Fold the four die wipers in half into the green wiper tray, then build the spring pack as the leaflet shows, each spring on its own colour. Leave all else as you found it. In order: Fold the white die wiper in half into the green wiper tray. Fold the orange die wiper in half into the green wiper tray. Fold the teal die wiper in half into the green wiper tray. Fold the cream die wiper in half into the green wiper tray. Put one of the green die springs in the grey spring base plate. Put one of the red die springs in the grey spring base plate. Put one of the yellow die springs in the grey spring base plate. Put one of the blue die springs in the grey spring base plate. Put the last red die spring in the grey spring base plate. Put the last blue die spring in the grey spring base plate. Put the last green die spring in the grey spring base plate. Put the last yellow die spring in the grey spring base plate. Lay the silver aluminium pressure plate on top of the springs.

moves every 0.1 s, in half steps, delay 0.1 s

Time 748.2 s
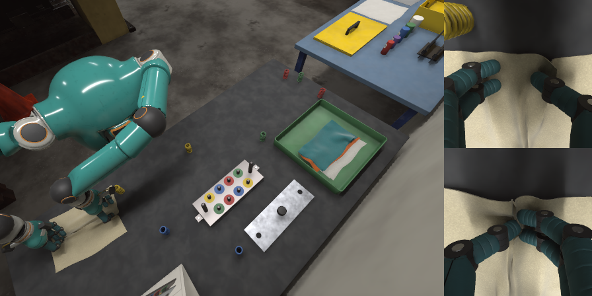C559 R345692275499600501439498579000t500494642i512507644m488508645e283602297 L384692300498600503548503412035t500524644i512471646m488472647e442618344

Lt500515503
Lt500519503i500490501m500490501
Lt500519503
L502510496t500523502i500491501m500491500
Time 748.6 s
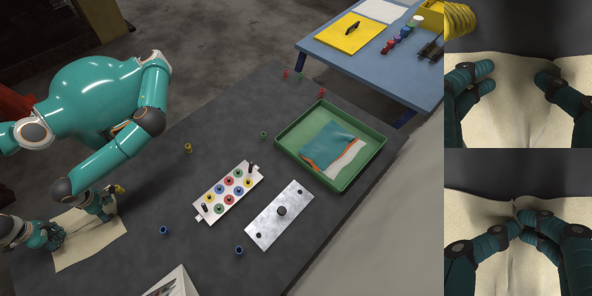C559 R345692275499600501439498579000t500494642i512507644m488508645e283602297 L383692300498600503548503412045t500527644i512464647m488465647e442618344

Lt500523501i500494500
Lt500522501i500497500m500500499
Lt500510501i500498499m500501499
Lt500491500i500508499m500509499
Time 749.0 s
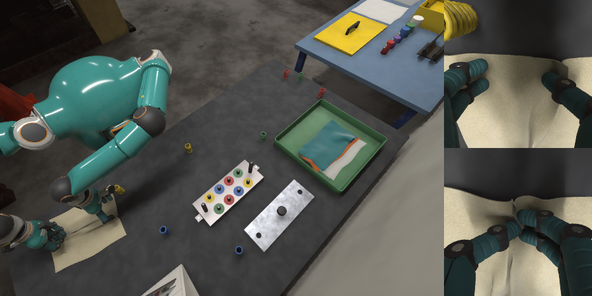C559 R345692275499600501439498579000t500494642i512507644m488508645e283602297 L383692301499600503548503412057t500535645i512460647m488461647e442618344

Lt500478495i500517497m500516497
Lt500469490i500526495m500523495
Lt500477492i500522495m500517496
Lt500491498i500517497m500508499
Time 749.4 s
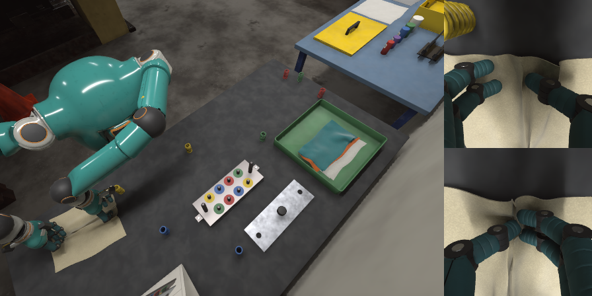C559 R345692275499600501439498579000t500494642i512507644m488508645e283602297 L384693300499600503548504412011t500507637i512477644m488481643e442618344

Lt500500503i500507500m500502501
Lt500505505i500501502m500499502
Lt500505504i500499502m500498502
Lt500504504i500499502
